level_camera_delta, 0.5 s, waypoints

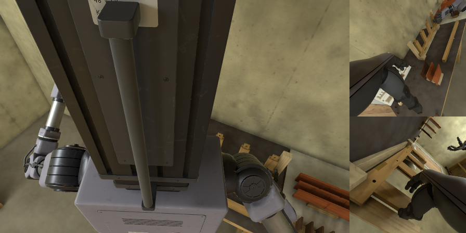R 487 982 546, 44 -2 90, -90 1 44, 53, tips 15 13 124, 24 81 125, 5 81 125, -11 40 66, -27 38 59. L -274 767 681, -1 100 0, -88 -1 -47, 96, tips 15 12 123, 26 -105 124, 5 -106 125, -16 -106 122, -40 -102 103. Base. Camera 1141, 2 74 67, 100 -2 0

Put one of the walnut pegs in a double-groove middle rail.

R404507518488489517475t500513500i498487500m500488500r500500500l500500500 L500500500 B500500500
